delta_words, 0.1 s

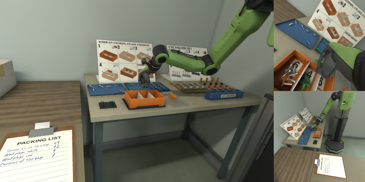R 64 295 778, 1 100 -9, -41 8 91, 0, tips 17 35 106, 19 54 108, 7 45 63, -10 43 56. Base. Camera 1156, 4 37 93, 99 -11 0

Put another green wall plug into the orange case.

R right 13 down 3 near 31 ccw 14 tipleft 2 open 1t501507497i502494497m500500500r500500500 B500500500
